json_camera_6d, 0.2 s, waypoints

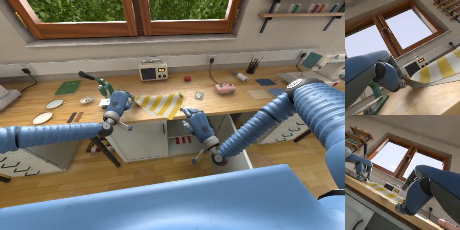R 71 10 745, -41 -29 87, -19 -90 -39, 41, tips 26 29 198, 26 121 200, 11 70 119, -18 65 107. L -300 -119 854, 10 -21 97, -7 97 22, 0, tips 25 -62 198, 30 -84 201, 11 -72 102, -18 -69 90. Head -8 46. Camera 1414, 0 -69 -72
{"right": {"position": [0.071, 0.010, 0.745], "rotation": [-0.894, 0.323, -0.311, -0.192, -0.902, -0.386], "gripper": 0.041, "thumb": [0.026, 0.029, 0.198], "index": [0.026, 0.121, 0.200], "middle": [0.011, 0.070, 0.119], "ring": [-0.018, 0.065, 0.107]}, "left": {"position": [-0.300, -0.119, 0.854], "rotation": [0.993, 0.086, -0.085, -0.066, 0.974, 0.217], "gripper": 0.000, "thumb": [0.025, -0.062, 0.198], "index": [0.030, -0.084, 0.201], "middle": [0.011, -0.072, 0.102], "ring": [-0.018, -0.069, 0.090]}, "head": [-0.139, 0.804]}

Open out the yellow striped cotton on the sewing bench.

{"right": {"position": [0.045, 0.050, 0.739], "rotation": [-0.874, 0.352, -0.336, -0.175, -0.872, -0.457], "gripper": 0.041, "thumb": [0.026, 0.028, 0.198], "index": [0.026, 0.122, 0.200], "middle": [0.011, 0.070, 0.119], "ring": [-0.018, 0.065, 0.107]}, "left": {"position": [-0.300, -0.118, 0.854], "rotation": [0.993, 0.086, -0.085, -0.065, 0.974, 0.217], "gripper": 0.000, "thumb": [0.030, -0.094, 0.185], "index": [0.037, -0.049, 0.185], "middle": [0.011, -0.071, 0.102], "ring": [-0.018, -0.069, 0.090]}, "head": [-0.140, 0.804]}
